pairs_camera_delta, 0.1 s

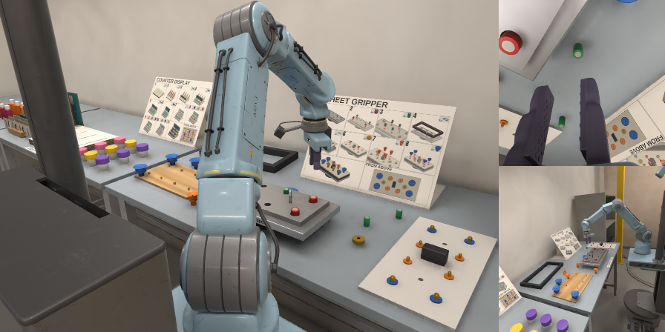R 175 -14 1023, 4 93 37, -15 -36 92, 25. Base. Camera 1370, -4 -93 -37

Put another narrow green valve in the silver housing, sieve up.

position x=+24 y=+41 z=+21 rotation rx=+0.3 ry=+6.0 rz=+2.4
